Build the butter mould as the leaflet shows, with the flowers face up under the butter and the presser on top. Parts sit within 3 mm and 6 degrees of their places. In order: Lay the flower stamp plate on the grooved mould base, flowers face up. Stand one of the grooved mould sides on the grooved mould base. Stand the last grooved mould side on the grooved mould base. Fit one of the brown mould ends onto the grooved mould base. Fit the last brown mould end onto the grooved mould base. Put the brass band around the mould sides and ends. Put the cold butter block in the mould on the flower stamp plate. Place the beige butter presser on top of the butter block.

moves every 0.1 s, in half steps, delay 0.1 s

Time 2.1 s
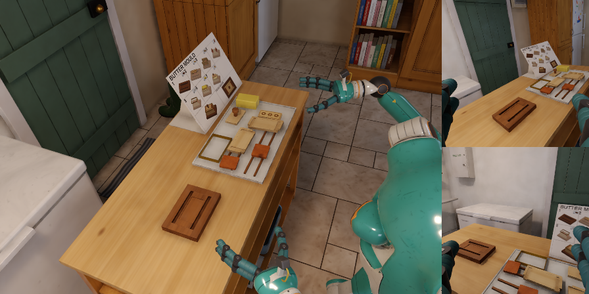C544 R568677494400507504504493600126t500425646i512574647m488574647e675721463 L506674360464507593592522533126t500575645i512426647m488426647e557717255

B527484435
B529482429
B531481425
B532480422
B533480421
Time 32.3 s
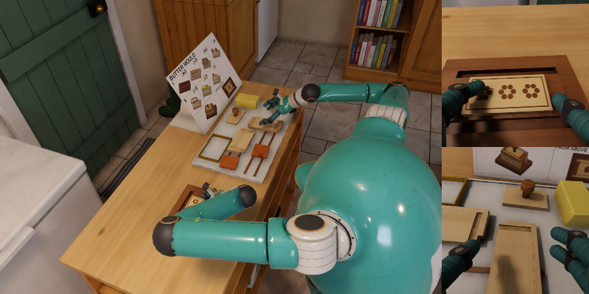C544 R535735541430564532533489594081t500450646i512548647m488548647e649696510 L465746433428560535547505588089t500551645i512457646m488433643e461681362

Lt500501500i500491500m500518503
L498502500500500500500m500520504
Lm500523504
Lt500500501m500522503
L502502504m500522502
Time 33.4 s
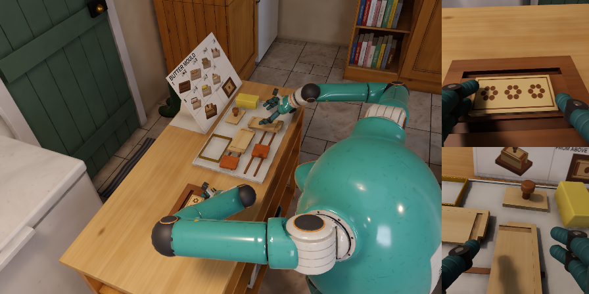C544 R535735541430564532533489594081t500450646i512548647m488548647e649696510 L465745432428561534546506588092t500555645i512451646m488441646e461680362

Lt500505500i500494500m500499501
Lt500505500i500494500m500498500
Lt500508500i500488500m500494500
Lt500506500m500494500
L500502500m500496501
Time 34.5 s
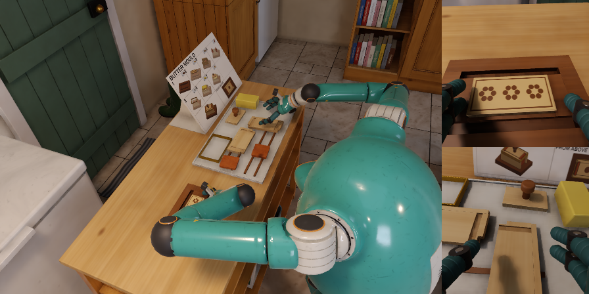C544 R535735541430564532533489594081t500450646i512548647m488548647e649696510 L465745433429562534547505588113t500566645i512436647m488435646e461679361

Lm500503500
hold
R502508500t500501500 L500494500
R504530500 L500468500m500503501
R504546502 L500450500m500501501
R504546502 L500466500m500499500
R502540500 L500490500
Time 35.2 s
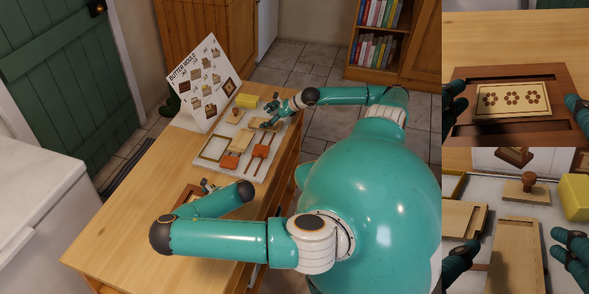C544 R535741542430564532533489594080t500451646i512548647m488548647e649699509 L465739433429562534547505588112t500566645i512436647m488437647e460676361

R500532500 Lm500499500
R500522500500502500500t500505500i500495500m500495500
R500512500t500511500i500489500m500489500
R500506500t500511500i500488500m500488500
Rt500508500i500489500m500502500
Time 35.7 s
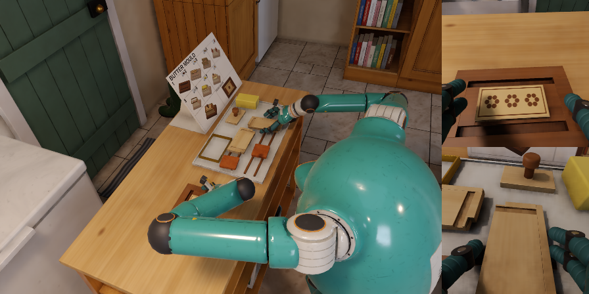C544 R535748542430564532533489594068t500457646i512541647m488543647e649704507 L465738433429562534547505588113t500566645i512436647m488436647e460675360

Rt500505499i500496499m500493499
Rt500516497i500489498m500482498
Rt500526494i500482496m500471495
R498492498498498500500t500527493 L504494502496506502500t500494500i500506500m500506500
R491462487494492502500t500530492i500485496m500465493 L513472513485522511500t500487500i500512500m500512500
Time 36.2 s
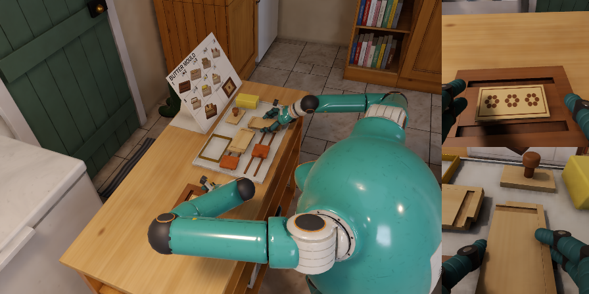C544 R535749542430564532533489594054t500462645i512523644m488544647e649704507 L465738433429562534547505588112t500565645i512436647m488436647e460674361

R480436473488484505500t500527493i500492498m500466494 L520454523475538518500i500512500m500512500
R463434451479474509500t500522495i500498500m500468495 L524450526469544520500t500492500i500512500m500512500
R450442436473466510500t500518496i500504502m500470496 L526452526469546520500t500496500i500512500m500512500
R445448430469460512500t500515497i500506502m500472496e464478526 L526454526469546518500t500496500i500512500m500512500e509432515
R441454428467458512500t500513498i500506502m500474497e453520517 L526456526469546518500t500494500i500512500m500512500e511430513
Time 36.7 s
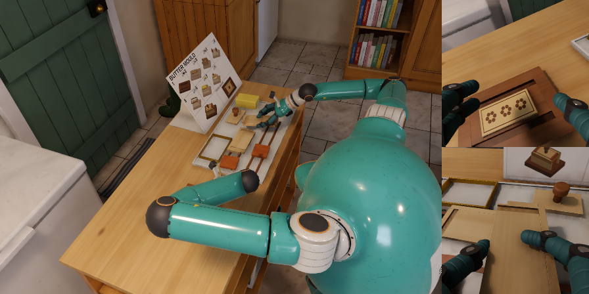C544 R528735531423563509516504599049t500464645i512515643m488546647e646691513 L470727439433560544570532564082t500552645i512453647m488453647e461662365

R439462424465456514500t500512498i500505501m500475497 L526458526471546520500t500492500i500512500m500512500e513436511
R435466419465456514500m500473497 L526460526471546520500t500491500i500512500m500512500
R435468419465456514500t500514497i500501500m500471495 L524462526469546520500t500491500i500512500m500512500
R437470421465456514500t500516497i500499500m500470495 L522460526469546520500t500489500i500505500m500505500
R437474421467456514500t500518496i500497499m500470495 L524460528469546520500t500488500i500505500m500505500
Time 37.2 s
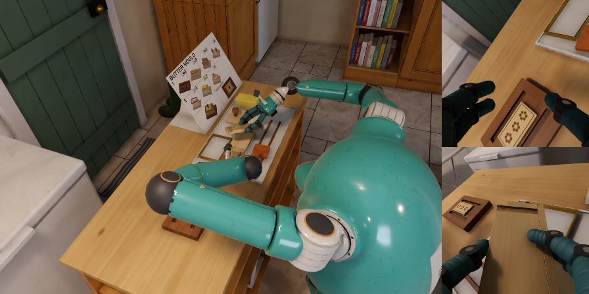C544 R511724509423548459474535590053t500463645i512521644m488545647e628703516 L478716446443562553579559517053t500541645i512471647m488471647e465645368

R437476421467456514500 L524460528471546518500t500488500
R435482419467456512500i500499500m500472496 L524460528471546518500t500497499i500505499m500504499
R435488419467458512500t500517497m500474496 L524462526469546520500t500499500i500501500m500501500
R435492419467458512500 L524468526469546520500t500496499i500503499m500503499e533444510
R443496430471464510500 L524472526471546520500t500487497i500508498m500509498e535448512
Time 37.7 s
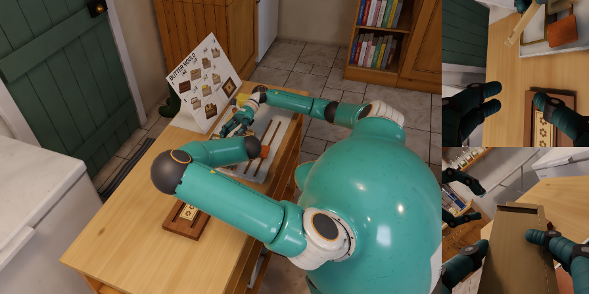C544 R494717486445519419436553556052t500463645i512519644m488545647e596716511 L485705453455569556563570465036t500530645i512477646m488476646e471629369

R467498460483480507500t500516497i500501500m500475496 L524476526471544520500t500500501i500499500m500499500
L520486527473538516500t500501501i500497501m500497501
L508504533481528513500
Rt500515497m500472496 L496520530489518507500
R498502500500500498500 L493516518496508504500
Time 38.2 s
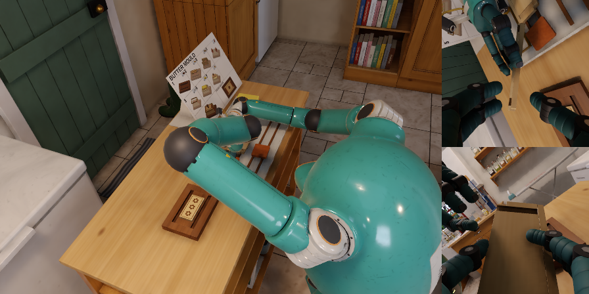C544 R486716476459505409425555537053t500463645i512520644m488545647e581718505 L490702462464576553530564429032t500525645i512477646m488477646e479620375

R498500500
L500498500500500500500
Rt500516497
L500500500
L496508502t500496500i500504500m500504500
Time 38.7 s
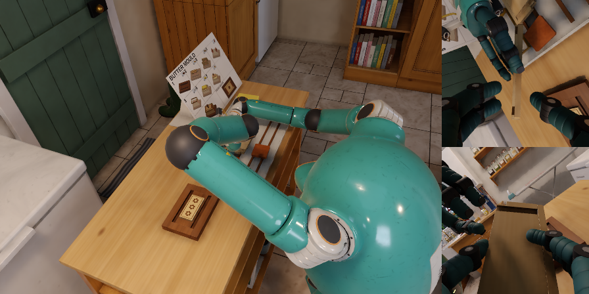C544 R486716476459505409426556537053t500463645i512520644m488545647e580718505 L489703463464577553528563428032t500525645i512476647m488476647e479621376

L485526511t500495499i500504499m500504499
L477542520498498500500t500500501i500501500m500501500
L478542525t500496500i500504500m500504500
L484530521
L491518509t500495500i500504500m500504500
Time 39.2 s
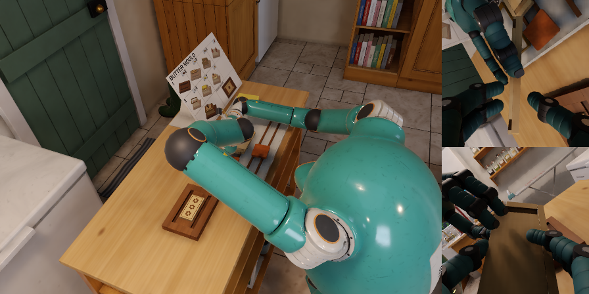C544 R486716477459505409426556537053t500463645i512520644m488545647e580718505 L485710467464577552529563428026t500522646i512480646m488479646e477626380

L496506504t500495500i500504500m500504500
Lt500496500i500504500m500504500
Lt500495500i500504500m500504500
L502502500t500495500i500505500m500504500
Lt500495500m500504500
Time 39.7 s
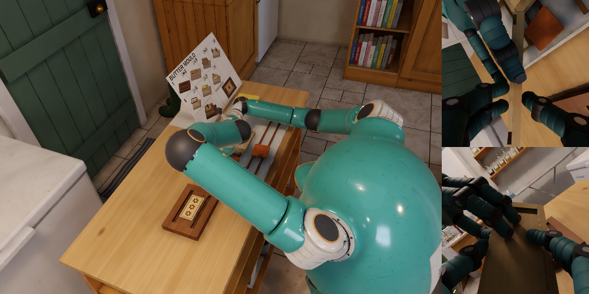C544 R486716477459505409426556537053t500463645i512520644m488545647e580718505 L484712469463577552529563428011t500514645i512486646m488486646e477628381

Lt500498499i500502499m500501499
L500500500t500487494i500510496m500510496
Lt500477488i500518492m500517492
Lt500473484i500522489m500522490
hold
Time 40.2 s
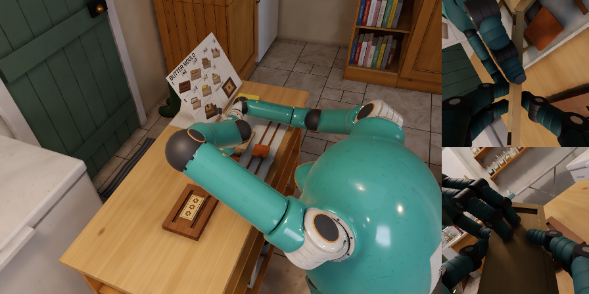C544 R486716477459505409426556537053t500463645i512520644m488545647e580718505 L484712469463577552529563428006t500511645i512488646m488488646e477628381

L500498500i500522489
Lm500522490
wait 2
Rt500511498m500481498
R500502500498502502500t500503500m500496500
Rt500499500i500501500m500501500
Rt500498500i500503500m500502500
Rt500497500i500504500m500503500
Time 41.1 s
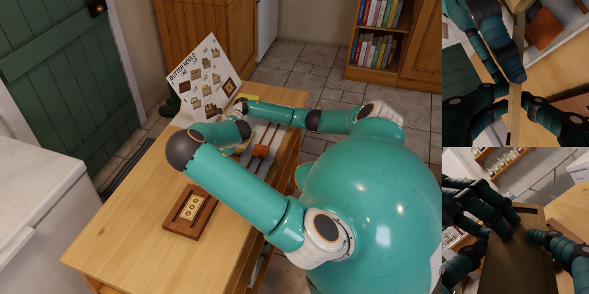C544 R486716477458504409426556536056t500461645i512521644m488547647e581718505 L484712469463577552529563428006t500511645i512488646m488488646e477628381

R504500504t500495500i500508501m500505500
R518498533t500487500i500525502m500513500
R536494563502502498500t500489500i500525502m500509500 L498500496500498496500
R557488574506508496500t500493500i500519501m500504499 L486502467497488482500
R575484571510514495500i500509500m500497499 L474504436494476466500e475494434
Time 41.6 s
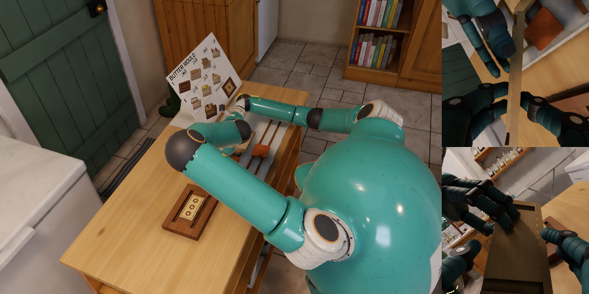C544 R490716484458505410426556538083t500450646i512542647m488557647e583717507 L484712469464578552530562428006t500511644i512488646m488488646e476628381

R587482568515520493500m500495500 L468508420495472458500e470500418
R594480567517522491500m500495500 L468514420495472458500e470508416
R596486567517522489500 L468524420493472457500
R596480567517522491500 L467522424493472459500
R596484567517522491500 L465526421493474457500
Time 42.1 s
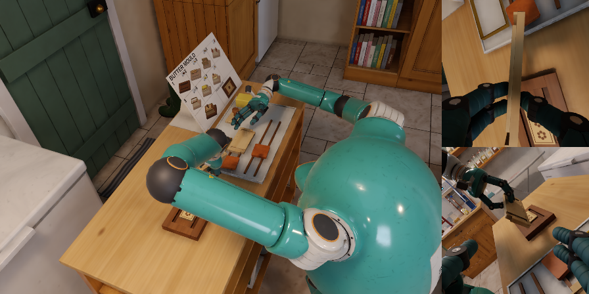C544 R514712503443521421439554558086t500448646i512550647m488552647e613710515 L476716448484590541567540438006t500511644i512488646m488488646e468630360

R593488569517522491500 L467530422495474458500
R595490569517522491500 L467536426495474460500
R597492569517522489500 L469542434494476466500
R597494569517522489500 L477546452496482476500e494528466
R595494569519522491500 L488546471497490486500
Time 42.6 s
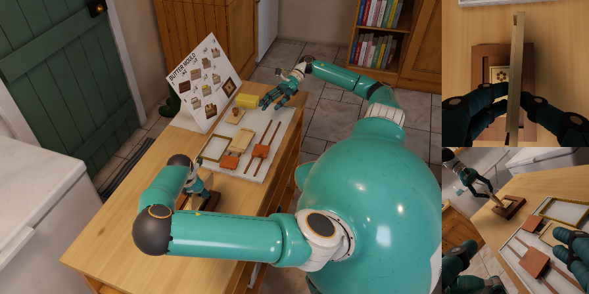C544 R540709523430538440459548578086t500448646i512550647m488551647e641697514 L468725427510593535589507456006t500510644i512488646m488488646e463641338

R596496567519522491500 L495530488498496494500
R598498567517524489500
R597496569517524489500 L500498500500500500500
R597498569517522491500
R596498567517522491500
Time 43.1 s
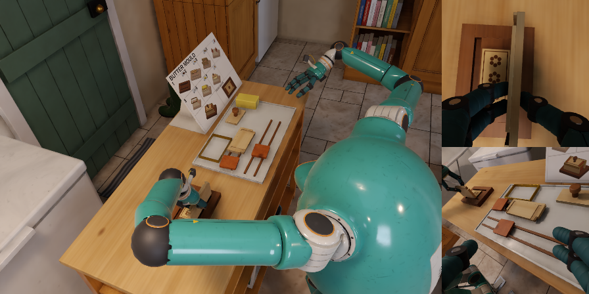C544 R567707542423553465483536592086t500448646i512550647m488551647e659688506 L466732423515593535592500460006t500510644i512488646m488488646e463644337

R596500567517524489500
R595500569519524489500e532482476
R592504567517522491500
R592508567517522491500
R590512564517522489500
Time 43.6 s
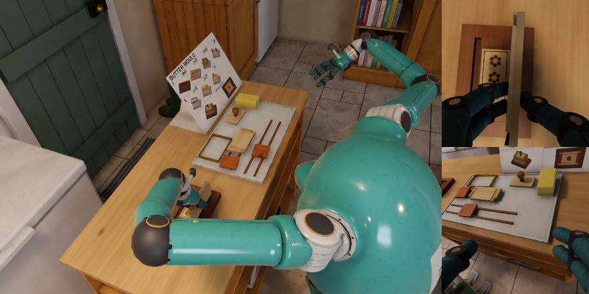C544 R593707561423564491506521598086t500448646i512550647m488551647e668684499 L466731423514593535592501460006t500510644i512488646m488488646e463644337

R590512564517522489500
R590512564517522491500
R588512564517522491500 Lt500475486i500523489m500523489
R580512560517522491500
R550506536510514495500
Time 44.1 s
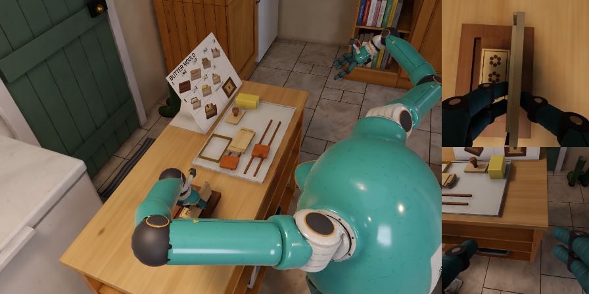C544 R620711581431570519529502596086t500448646i512550647m488551647e671683497 L466732423514593534592500460006t500511645i512488646m488488646e463644337

R517502511
hold
hold
hold
hold
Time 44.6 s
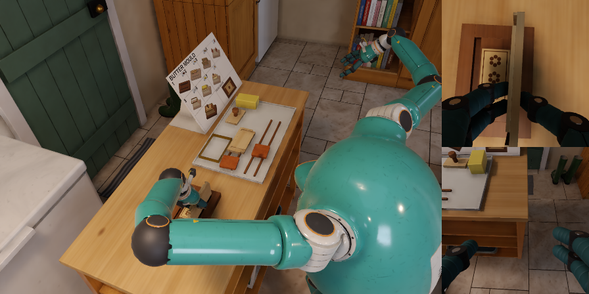C544 R625712584433570524533499594086t500448646i512550647m488551647e671683497 L466732423514593534592500460006t500511645i512488646m488488646e463644337

L502504500498500502500
L502510500498498506500
L502512500497498508500
L502510500498500506500
L502510500498500504500
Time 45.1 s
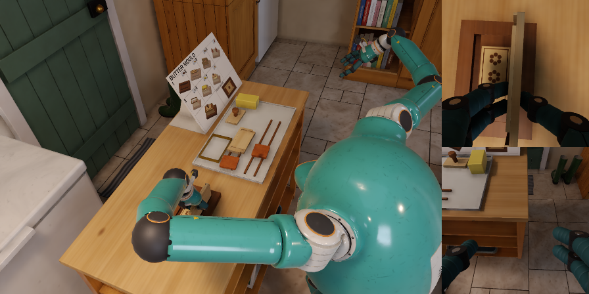C544 R625712584433570524533499594086t500448646i512550647m488551647e671683497 L467734424510594533592504461006t500511645i512488646m488488646e463643338

L500510498
L498506500
L496504502
hold
L498500504
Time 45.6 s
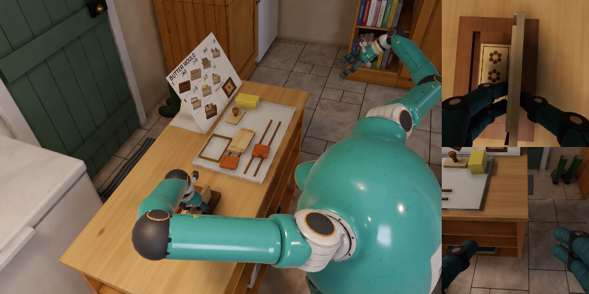C544 R625712584433570524533499594086t500448646i512550647m488551647e671683497 L466736424509594532592504461006t500511645i512488646m488488646e462644340

L500500506
L504502506
L504506502504500500500
L500510498504500498500
L500510496504500498500
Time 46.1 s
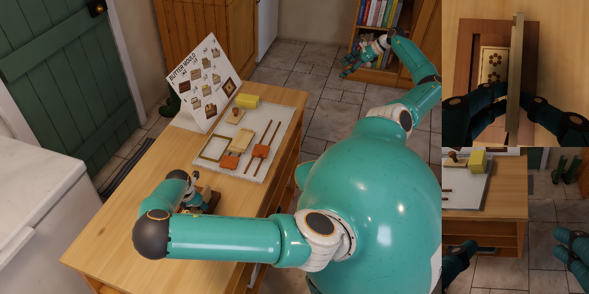C544 R625712584433570524533499594086t500448646i512550647m488551647e671683497 L467737424509594533592505461006t500510645i512488646m488488646e462644340

L498510498504500498500
L498510498504500498500
hold
hold
hold
